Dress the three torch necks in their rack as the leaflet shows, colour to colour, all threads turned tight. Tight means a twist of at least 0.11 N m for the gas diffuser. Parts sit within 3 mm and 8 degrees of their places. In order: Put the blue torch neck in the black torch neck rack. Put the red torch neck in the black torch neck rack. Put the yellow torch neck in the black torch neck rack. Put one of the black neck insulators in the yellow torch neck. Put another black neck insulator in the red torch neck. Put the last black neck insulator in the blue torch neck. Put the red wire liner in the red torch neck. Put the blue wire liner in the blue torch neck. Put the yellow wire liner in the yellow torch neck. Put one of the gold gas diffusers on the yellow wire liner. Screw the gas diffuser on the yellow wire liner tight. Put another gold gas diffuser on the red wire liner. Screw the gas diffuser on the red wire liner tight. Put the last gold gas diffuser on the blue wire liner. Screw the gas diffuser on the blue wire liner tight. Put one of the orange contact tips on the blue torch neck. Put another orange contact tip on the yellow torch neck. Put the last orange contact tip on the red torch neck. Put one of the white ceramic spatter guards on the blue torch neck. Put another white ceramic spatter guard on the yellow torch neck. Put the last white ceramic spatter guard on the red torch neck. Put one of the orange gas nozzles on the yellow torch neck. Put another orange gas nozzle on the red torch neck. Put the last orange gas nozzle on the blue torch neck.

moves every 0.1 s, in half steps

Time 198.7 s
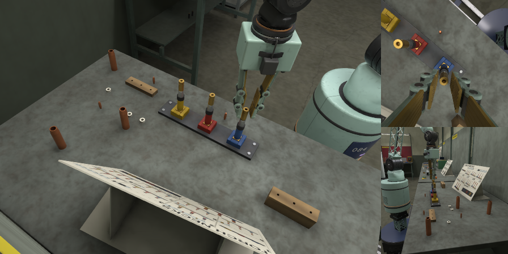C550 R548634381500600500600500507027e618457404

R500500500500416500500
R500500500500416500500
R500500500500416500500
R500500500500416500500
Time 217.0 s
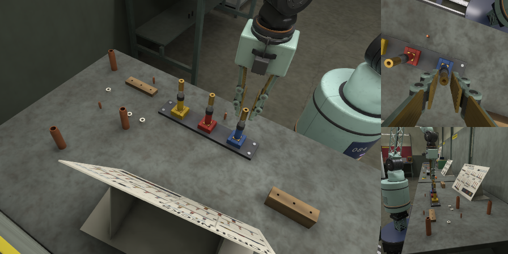C550 R548634381500600500595500470027e618457404

R500500500500416500500
R500500500500416500500
R501500499500416500500
R501500499500416500500
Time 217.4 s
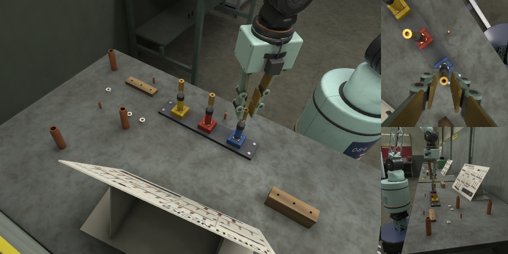C550 R548634381500600500595500530027e618457404

R501500501500416500500
R501500501500416500500
R500500500500416500500
R500500500500416500500
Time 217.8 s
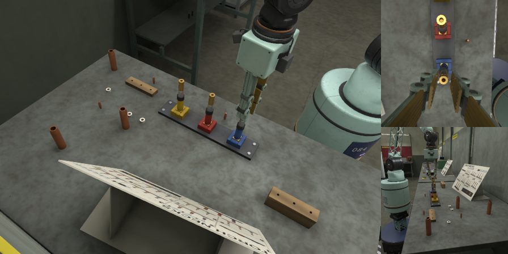C550 R549634381500600500561500579027e618457404

R499500501500416500500
R500500500500416500500
R500500500500416500500
R500500500500416500500
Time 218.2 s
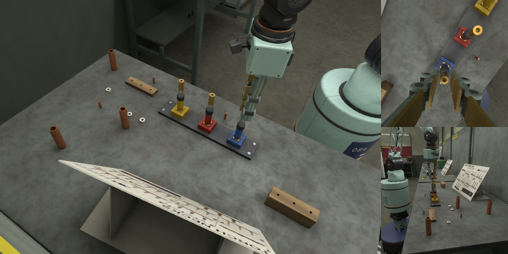C550 R548634381500600500505500600027e618457404

R499500501500416500500
R499500499500416500500
R500502500500416500500
R500500500501416501500
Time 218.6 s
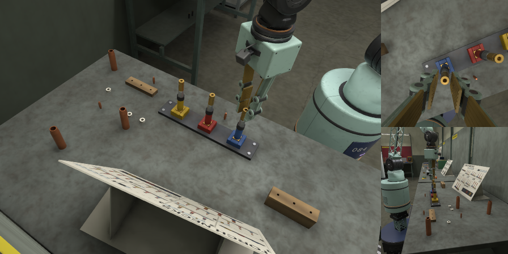C550 R548634381500600500448500585027e618457404

R500500500501416501500
R500500500500416500500
R499502501500416500500
R499502501500416500500
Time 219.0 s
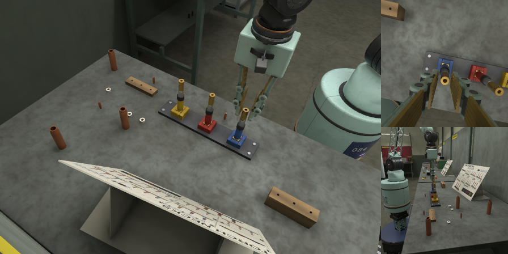C550 R548634381500600500408500540027e617457404

R501500499500416500500
R499500499500416500500
R499498499500416500500
R500500500500416500500
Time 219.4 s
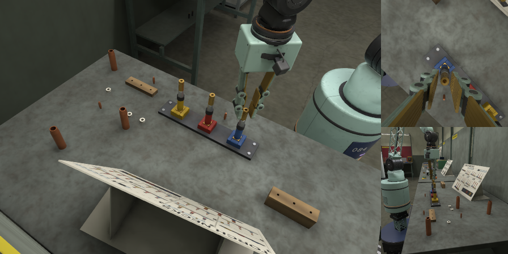C550 R548634380500600500402500480027e617457404

R500500500500416500500
R500500500500416500500
R500500500500416500500
R501500499500416500500
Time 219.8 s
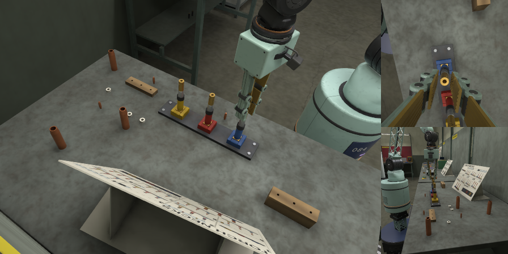C550 R548634380500600500431500428027e617457404

R500500500500416500500
R500500500500416500500
R500500500500416500500
R500500500500416500500
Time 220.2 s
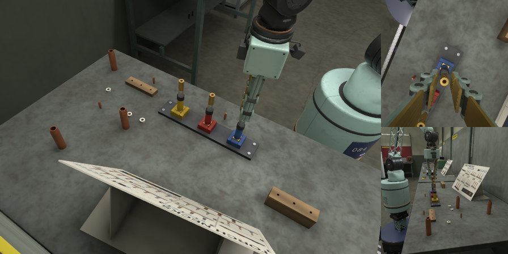C550 R548634380500600500484500401027e617457404

R500500500500434500473
R500500500500466500500
hold
hold
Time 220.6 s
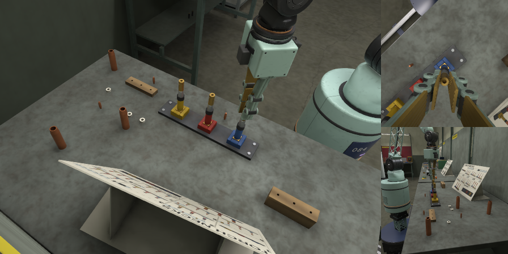C550 R548634380500600500515500401017e617457404

hold
hold
R500500500500520500500
R500500500500552500500
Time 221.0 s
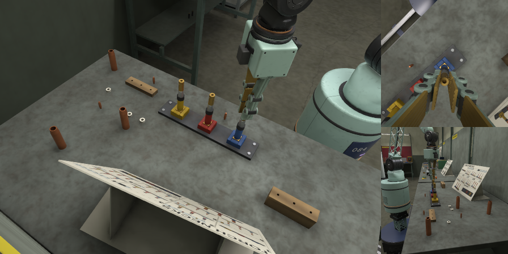C550 R548634380500600500510500400016e617457404

R500500500500576500500
R500500500500586500500
R500500500500586500500
R500500500500586500500
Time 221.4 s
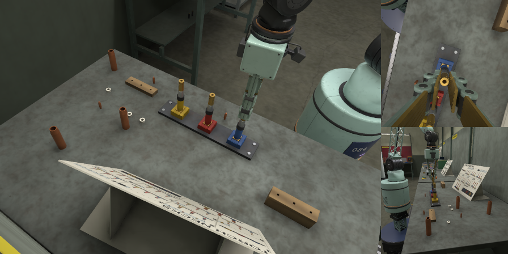C550 R548634380500600500453500412016e617457404

R500500500500586500500
R500500500500586500500
R500500500500586500500
R500500500500586500500
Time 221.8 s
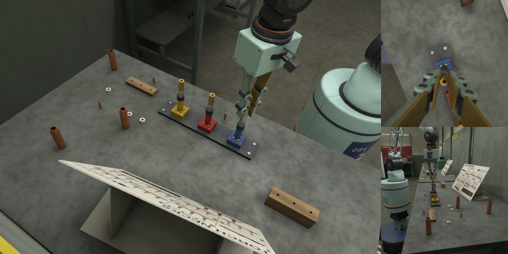C550 R548634380500600500411499455016e618457404

R500500500500588500500
R501500501500588500500
R501500501500586500500
R501500501499586499500
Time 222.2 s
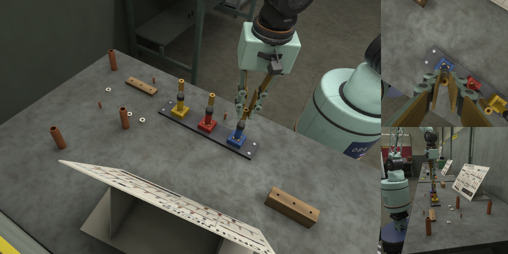C550 R548634380499600500401499516016e618457404

R499500501500586497500
R499500501500586497500
R500500500501586499500
R501500501500586500500
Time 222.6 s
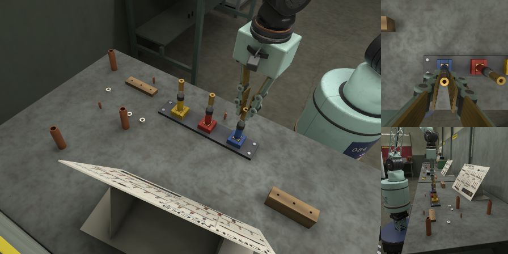C550 R548634381500600500429500570016e617457404

R500500500500586500500
R500500500500588500500
R500500500501588499500
R500500500500586500500
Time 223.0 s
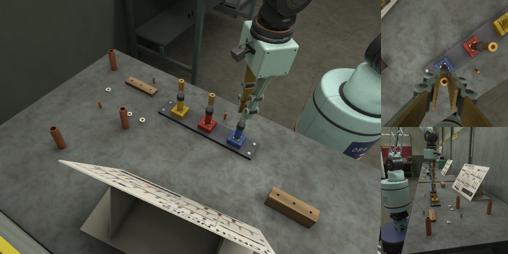C550 R548634381500600500484500599016e617457404

R500500500500586500500
R501500499500586500500
R500500497500586500500
R501500499500586500500
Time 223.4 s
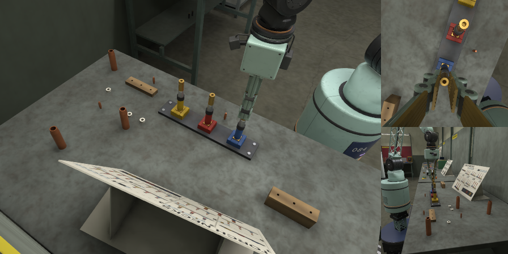C550 R548634381500600500544500590016e617457404

R501500499500586500500
R501500499500586500500
R500500500499586499500
R500502500499588499500
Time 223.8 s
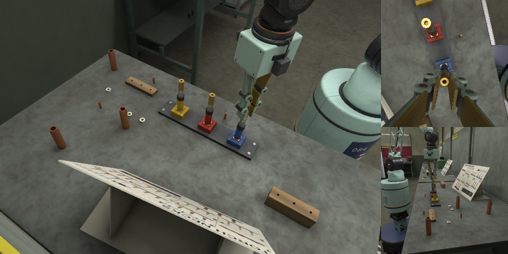C550 R548634381500600500588500548016e618457404

R501500501499588499500
R501500501500586500500
R501500501500586500500
R500500500500586500500
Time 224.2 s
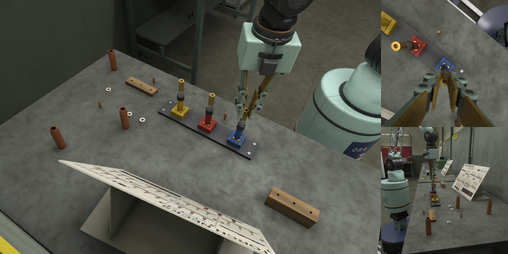C550 R548634381500600500599500487016e618457404

R500500500500586497500
R500500500500586497500
R500500500500586500500
R500500500500588500500
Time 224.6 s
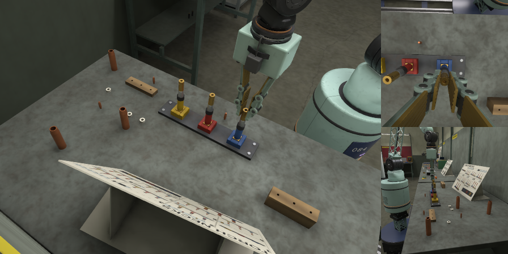C550 R548634381500600500573500432016e617457404

R500500500500568500500
R500500500500534500500
R500500500500510500500
hold
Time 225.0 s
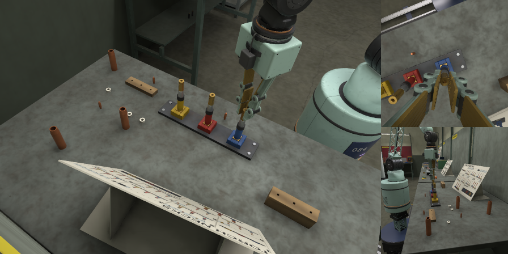C550 R548634381500600500548500412016e617457404

hold
R500500500500498500515
R500500500500498500510
hold
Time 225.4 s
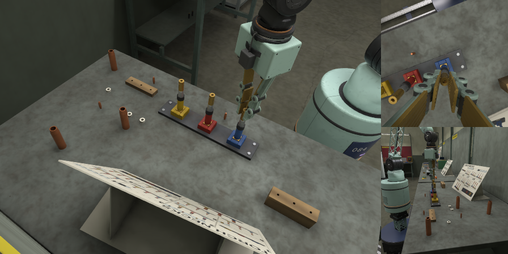C550 R548634381500600499549500413022e617457404

hold
R500500500500482500500
R501500499500450500500
R501500499500424500500
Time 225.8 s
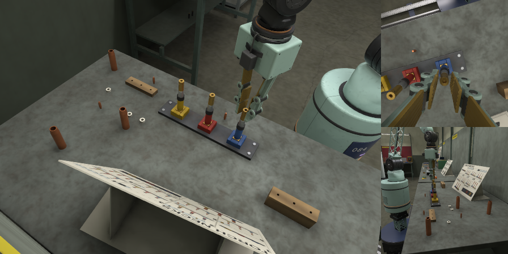C550 R548634381500600499561499421027e617457404

R501500499500414500500
R499500499500414500500
R499500499500416500500
R500500500500414500500
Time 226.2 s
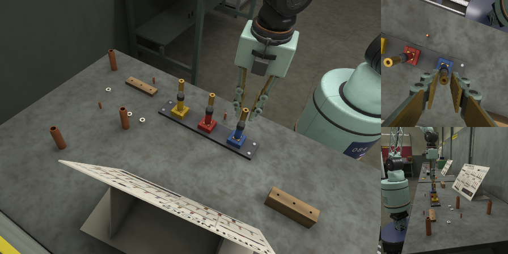C550 R548634380500600500596500471027e617457404

R499498501500414500500
R499498501500416500500
R500500500500416500500
R501500499500414500500
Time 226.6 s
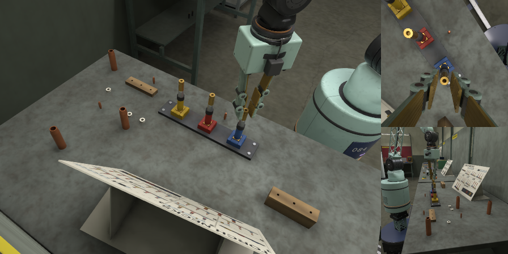C550 R548634381500600500595500531027e617457404

R501500499500414500500
R500500500500414500500
R500502503500416500500
R499500501500416500500
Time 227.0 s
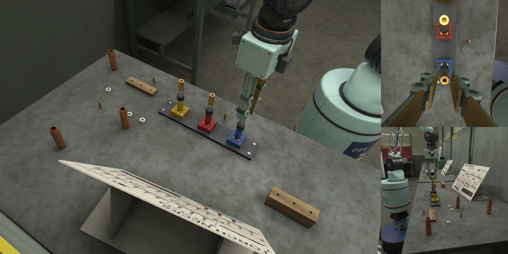C550 R548634381500600500559500581027e617457404

R500500500500416500500
R501500499500414500500
R500500500500414500500
R500500500500414500500
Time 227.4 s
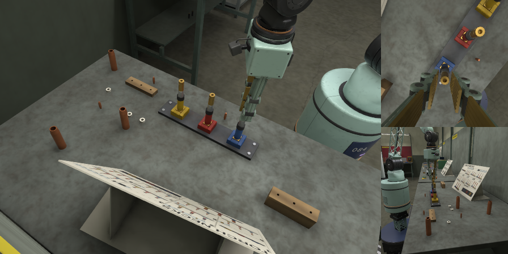C550 R548634381500600500502500600027e617457404

R500500500500416500500
R500500500500416500500
R500498500500414500500
R500498500500414500500
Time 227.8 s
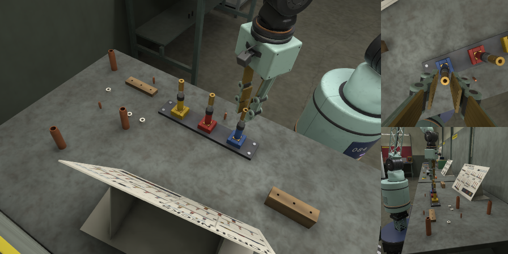C550 R548634380500600500444500583027e617457404

R500500500500416500500
R500502500500416500500
R500502500500414500500
R500500500500414500500
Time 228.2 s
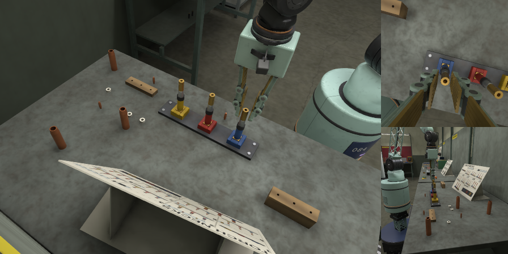C550 R548634380500600500406500535027e617457404

R499500501500414500500
R500500500500416500500
R500500500500416500500
R500500500500416500500
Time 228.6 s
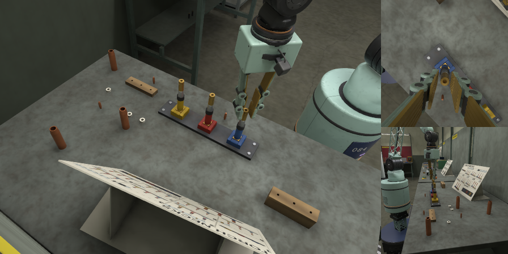C550 R548634380500600500403500475027e617457404

R500500500500414500500
R500500500500414500500
R500500500500414500500
R499500501500416500500
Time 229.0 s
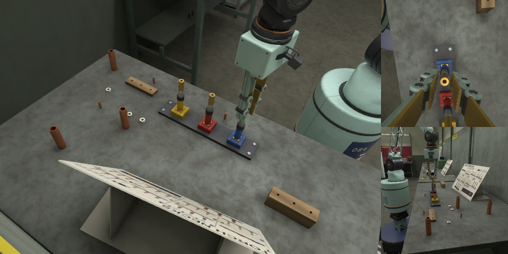C550 R548634380500600500436500423027e617457404

R499500501500416500500
R501500501500416500500
R501500501500416500473
R500500500500438500500
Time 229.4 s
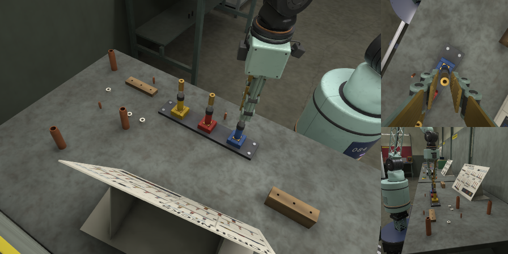C550 R548634381500600500491500400026e617457404

R500500500500472500500
hold
R500500500
R500502500500526500500
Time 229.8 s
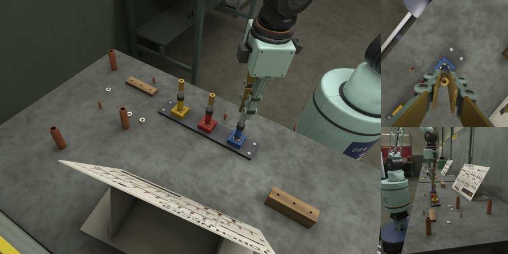C550 R548634381500600500503500400016e617457404

R500502500500558500500
R501502501500580500500
R500502503500586500500
R500502503500586500500
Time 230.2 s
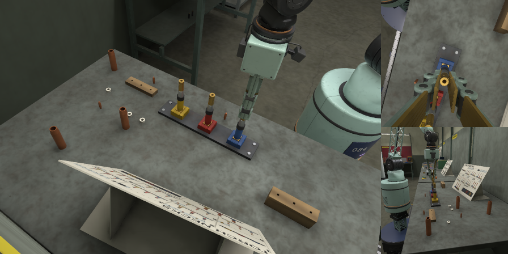C550 R548634381500600500456500410016e617457404

R500502500500586500500
R500502500500586500500
R501502499500586500500
R500502500500584500500
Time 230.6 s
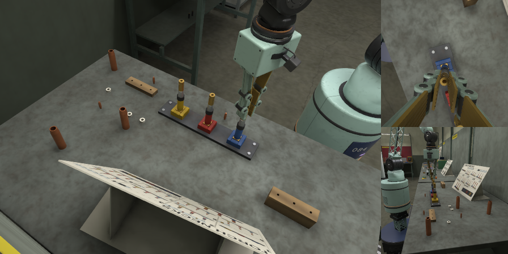C550 R548634381500600500412500452016e617457404

R501502501500584500500
R501500501500586500500
R500500500500586500500
R500500500501586499500
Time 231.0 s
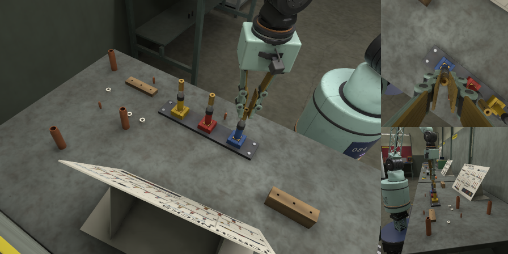C550 R548634381499600499401499511016e618457404

R499500499501584499500
R499500499500584500500
R500500497500584500500
R501502499500586500500
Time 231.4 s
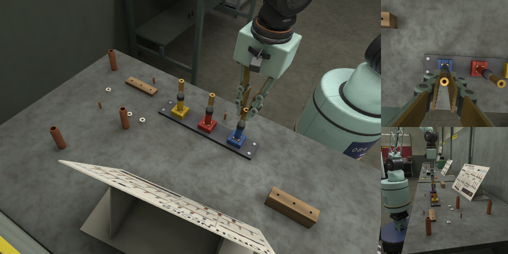C550 R548634381500600500425500566016e617457404

R503502500500586500500
R501502501500584500500
R500502500500584500500
R500502500500586500500
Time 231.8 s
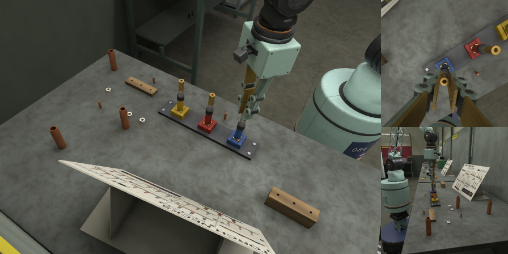C550 R548634381500600500476500597016e618457404

R500502500500586500500
R500502500500584500500
R499502501500584497500
R499502501501584499500
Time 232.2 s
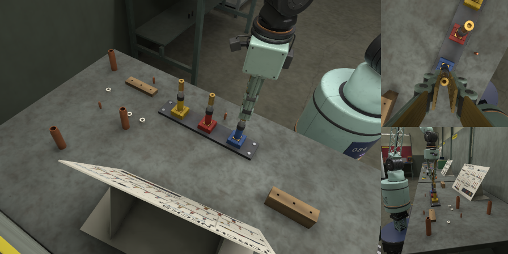C550 R548634381500600500537500593016e617457404

R500500503500584500500
R501500501500586500500
R500502500500586500500
R500502500501586499500
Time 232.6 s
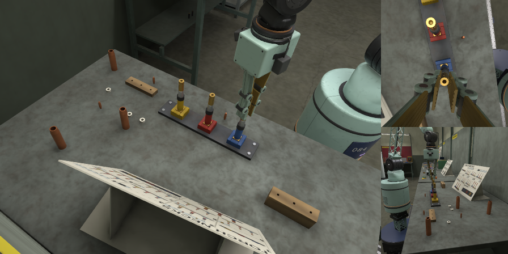C550 R548635381500600499584500555016e617457404

R501502499501584499500
R500502500500584500500
R500500500500584500500
R500500500500584500500
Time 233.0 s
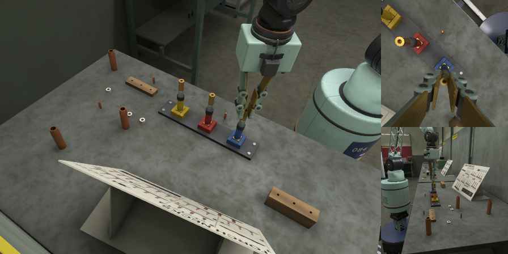C550 R548635381500600500600500498016e617457404

R501502499500586500500
R501502499500586500500
R501502499500586500500
R500500500500586500500
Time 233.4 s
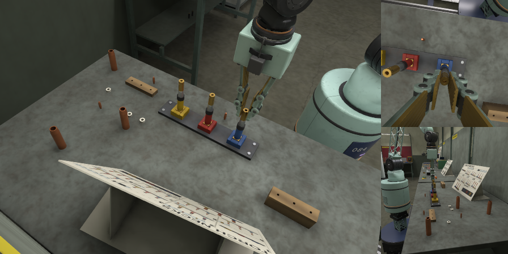C550 R548635381500600500581500441017e617457404

R500500500500586500500
R500500500500562500500
R500500500500528500500
hold
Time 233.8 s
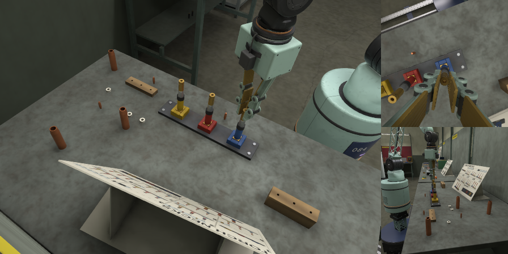C550 R548635381500600500549500413016e617457404

hold
R500500500500502500515
hold
hold
